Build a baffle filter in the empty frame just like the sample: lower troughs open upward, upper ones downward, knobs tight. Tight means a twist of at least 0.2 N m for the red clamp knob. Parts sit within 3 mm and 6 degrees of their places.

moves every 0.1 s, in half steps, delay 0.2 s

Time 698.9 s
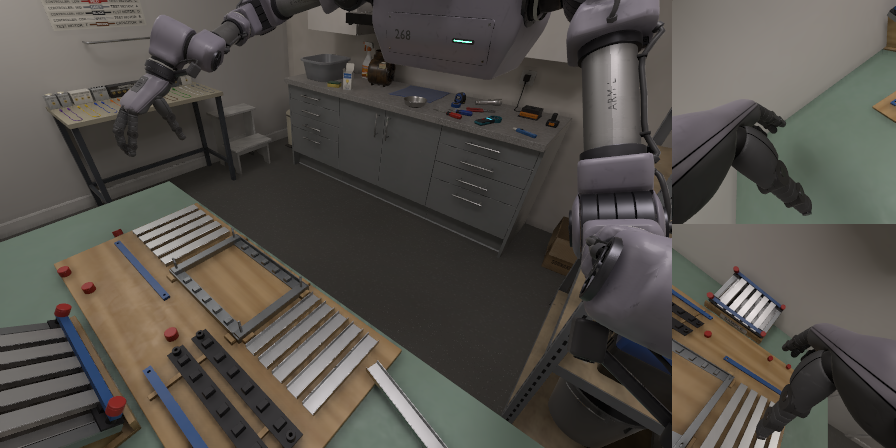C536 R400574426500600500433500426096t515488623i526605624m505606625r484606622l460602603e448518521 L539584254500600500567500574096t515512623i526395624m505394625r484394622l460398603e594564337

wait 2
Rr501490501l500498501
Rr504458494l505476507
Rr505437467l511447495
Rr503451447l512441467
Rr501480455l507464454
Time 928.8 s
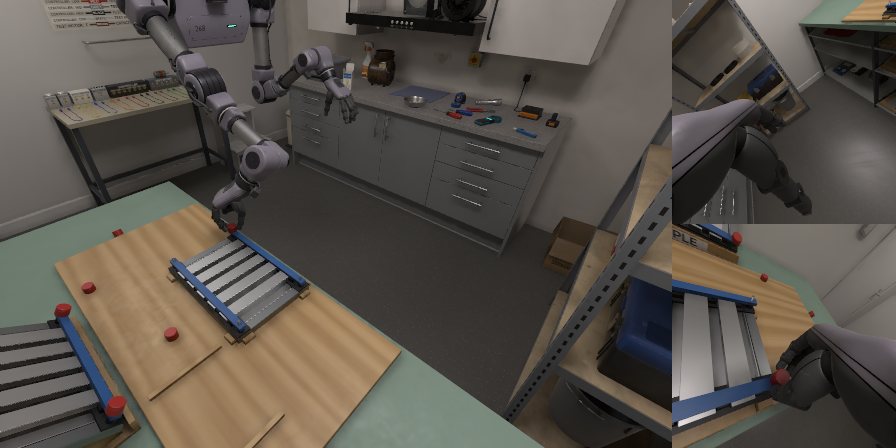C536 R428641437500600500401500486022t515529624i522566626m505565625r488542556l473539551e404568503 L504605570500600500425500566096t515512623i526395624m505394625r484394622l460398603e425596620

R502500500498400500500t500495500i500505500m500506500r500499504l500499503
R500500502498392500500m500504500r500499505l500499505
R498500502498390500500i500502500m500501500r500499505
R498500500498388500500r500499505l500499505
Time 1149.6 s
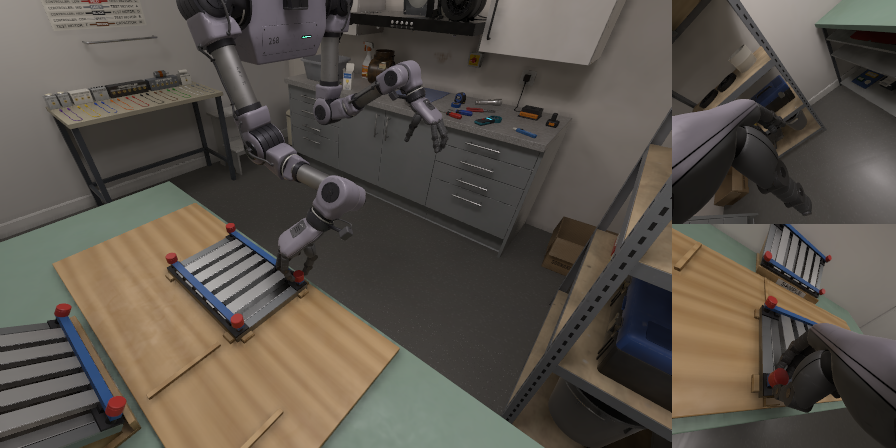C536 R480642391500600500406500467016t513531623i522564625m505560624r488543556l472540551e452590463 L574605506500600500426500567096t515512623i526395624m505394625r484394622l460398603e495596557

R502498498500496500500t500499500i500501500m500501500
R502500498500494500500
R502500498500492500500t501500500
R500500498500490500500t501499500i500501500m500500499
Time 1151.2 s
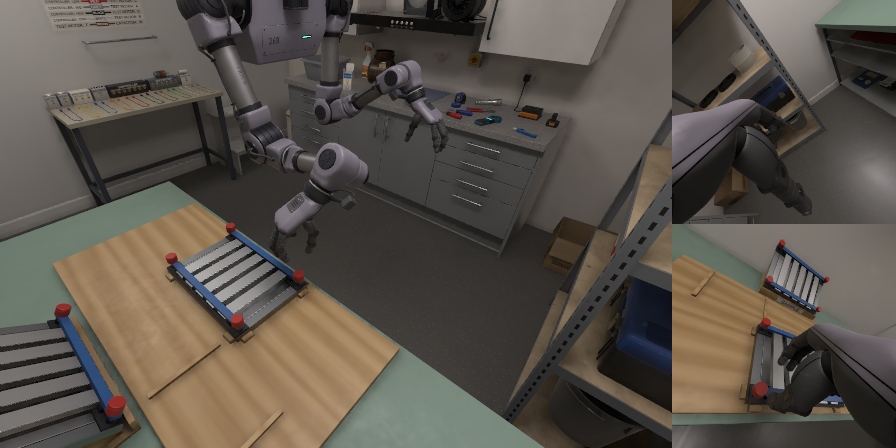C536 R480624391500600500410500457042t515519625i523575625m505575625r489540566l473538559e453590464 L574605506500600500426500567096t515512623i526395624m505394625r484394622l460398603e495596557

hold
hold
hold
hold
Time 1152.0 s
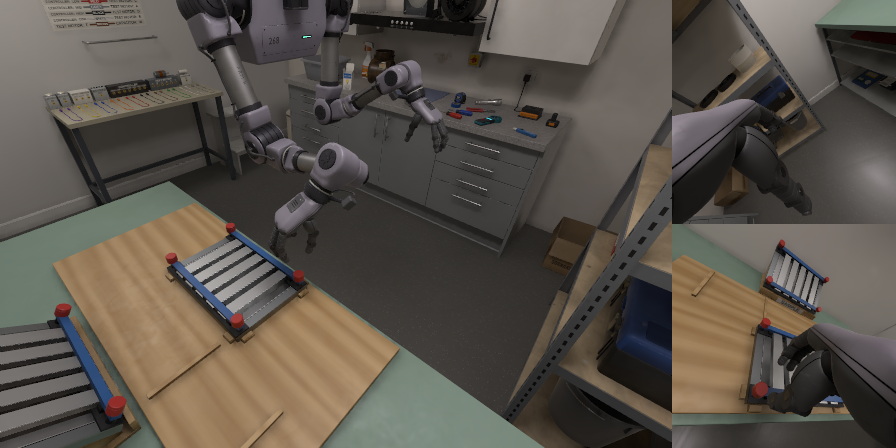C536 R480624391500600500410500457042t515519625i523575625m505575625r489540566l473538559e453590464 L574605506500600500426500567096t515512623i526395624m505394625r484394622l460398603e495596557

done
